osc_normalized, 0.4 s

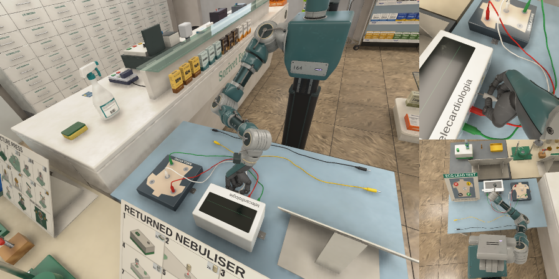R 592 -63 31, 38 40 -84, 2 -91 -42, 0, tips 18 37 106, 20 57 108, 7 45 62, -10 43 56, -22 42 51. Base. Camera 965 116 669, -61 -45 -66, -51 85 -12

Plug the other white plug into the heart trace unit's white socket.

[0.013, 0.000, 0.003, 0.000, 0.000, 0.000, 1.00, -0.001, 0.006, -0.001, -0.005, -0.006, 0.000, 0.000, 0.000, 0.000, 0.000, 0.000, 0.000, 0.000, 0.000, 0.000, 0.000, 0.000, 0.000]
